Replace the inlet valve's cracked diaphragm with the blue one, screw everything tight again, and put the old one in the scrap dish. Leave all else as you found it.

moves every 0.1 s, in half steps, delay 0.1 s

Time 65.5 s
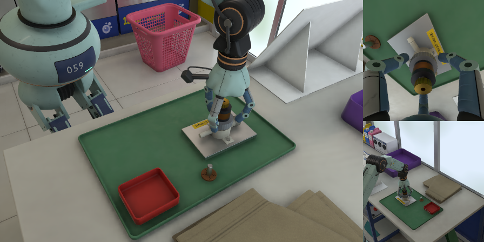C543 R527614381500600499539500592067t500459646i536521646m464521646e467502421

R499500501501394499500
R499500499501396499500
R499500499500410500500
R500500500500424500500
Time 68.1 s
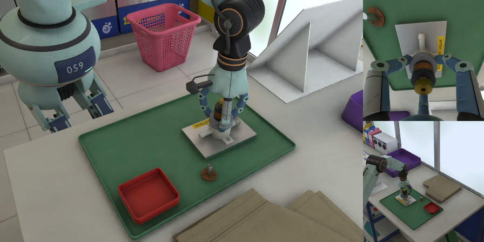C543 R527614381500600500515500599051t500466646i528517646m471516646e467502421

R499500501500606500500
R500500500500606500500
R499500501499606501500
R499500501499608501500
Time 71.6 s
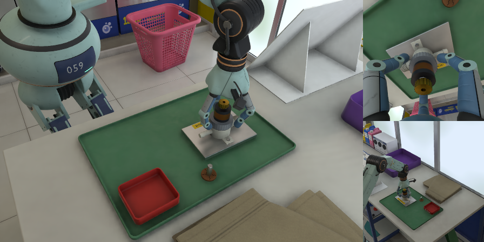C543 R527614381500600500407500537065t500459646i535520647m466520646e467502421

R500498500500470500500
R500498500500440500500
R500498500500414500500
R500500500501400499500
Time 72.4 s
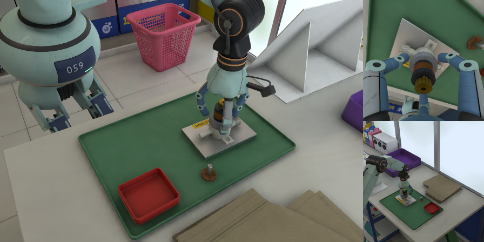C543 R527614381500600500420500440066t500459646i536520647m465520646e467502421

R500500500501394499500
R500500500500394500500
R500500500500394500500
R500500500500396500500
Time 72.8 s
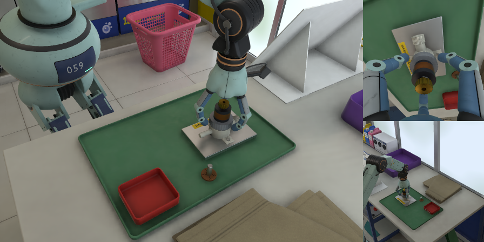C543 R527614381500600500490500401066t500459646i536520647m465520646e467502421

R500500500501394501500
R500500500501392501500
R500500500501392499500
R500500500501394499500
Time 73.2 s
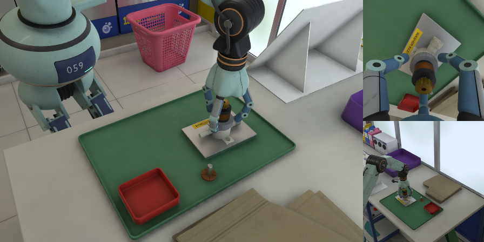C543 R527614381500600500572500431066t500459646i536520647m465520646e467502421

R500500500500394500500
R500500500500394500500
R500500500501394501500
R500500500501392501500
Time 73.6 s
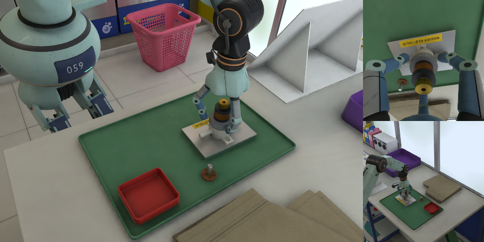C543 R527614381500600500600499494066t500459646i536520647m465520646e467501421

R500500500500394500500
R500500500500392500500
R500500500500392500500
R500500500501396499500
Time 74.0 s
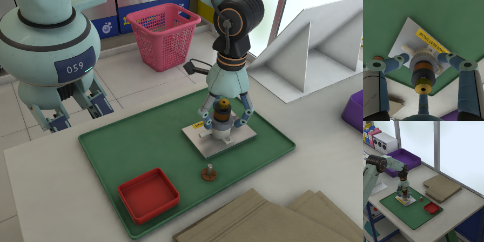C543 R527614381500600500572500570066t500459646i536520647m465520646e467502421

R500500500501394499500
R500500500500394500500
R500500500500394500500
R500500500500394500500
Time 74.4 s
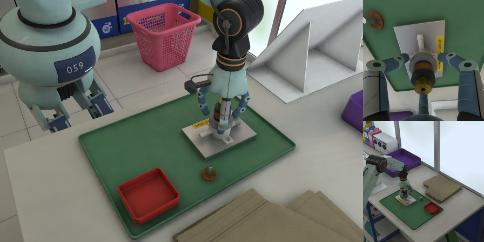C543 R527614381500600500489500599066t500459646i536520647m465520646e467502421

R500500500500408500500
R500500500500426500500
R500500500500458500500
R500500500500486500500
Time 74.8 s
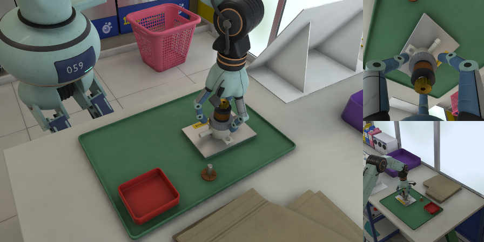C543 R527614381500600500435500576066t500459646i536520647m465520646e467502421

hold
hold
Rt500504500i496498500m504498500
hold
Rt500504500i496498500m504498500
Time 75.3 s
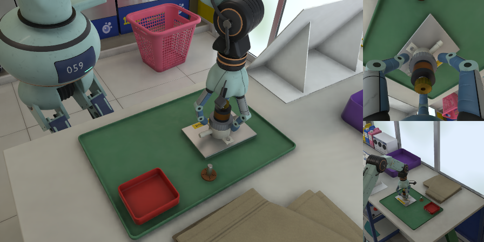C543 R527614381500600500430500572064t500460646i535520647m466520646e467502421

Rt500504500i496498500m504498500
Rt500504500i496498500m504498500
Rt500499500i496498500m499500500
R500500500500506500500t500503500i495497499m504497499
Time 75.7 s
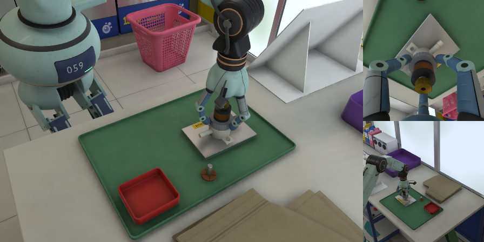C543 R527614381500600500431500572055t500464646i530518647m469518646e467502421

R500500500500532500500t500513496i484491494m516490494
R500502500500560500500t500522492i474485488m527484488
R500502500500584500500t500525491i471484485m529483486
R500500500500600500500t500523491
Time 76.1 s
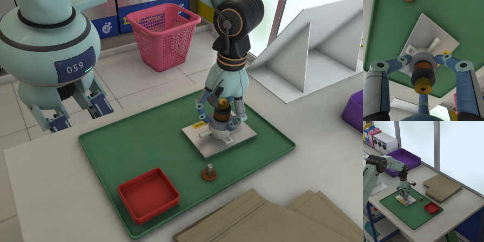C543 R527614381500600500449500586051t500466646i529516646m471517646e467502421

R500500500499606501500
R499500501499608501500
R499500501500606500500
R500500500500608500500
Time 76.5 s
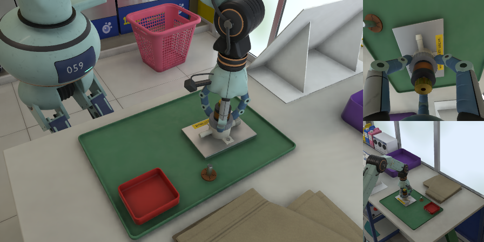C543 R527614381500600500525500597051t500466646i528516646m471516646e467502421

R500500500500606500500
R499500501499606501500
R499500501499606501500
R500500500500606500500
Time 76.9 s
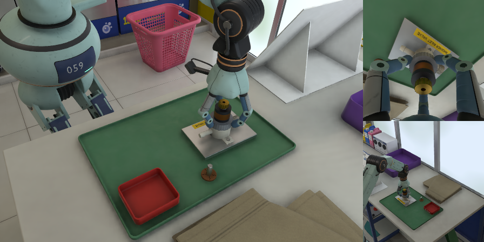C543 R527614381500600500588500547051t500466646i528517646m471517646e467502421

R500500500500606500500
R500500500500606500500
R499500501499606501500
R499500501499608501500
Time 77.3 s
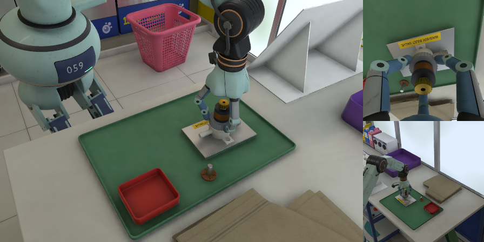C543 R527614381500600500595500469051t500466646i528517646m471517646e467502421

R500500500500606500500
R500500500500606500500
R500500500500606500500
R500500500499606501500
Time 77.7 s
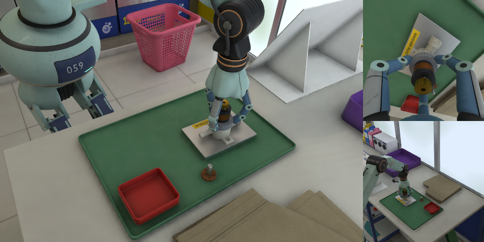C543 R527614381500600500542500409051t500466646i528517646m471517646e467502421

R500500500499606501500
R500500500500606500500
R500500500500608500500
R500500500499606501500
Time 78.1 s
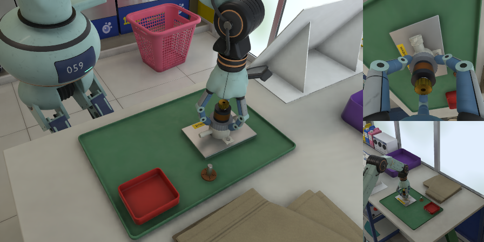C543 R527614381500600500463500407051t500466646i528517646m471517646e467502421

R500500500499606501500
R500500500500606500500
R500500500499606499500
R500498500499604501500
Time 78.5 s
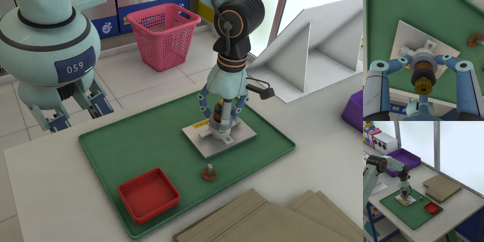C543 R527615381500600500407500464051t500466646i528517646m471516646e468502421

R500498500500594500500i472483486m529485486
R500500500500576500500
R500498500500542500500
R500498500500514500500
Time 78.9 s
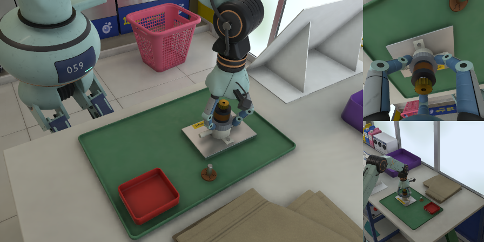C543 R527615381500600500405500532051t500466646i529516646m471517646e467502421

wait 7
Rt500512497i485491495m515492495
Rt500499500i499500500m501500500
Rt500498500i502501500m498501500
Rt500496500i503502500m497502500
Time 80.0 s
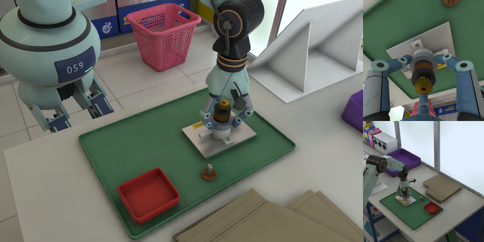C543 R527614381500600500407500538054t500465646i530517647m470518646e467502421

Rt500495500i505503500m495503500
Rt500495500
Rt500498500
hold
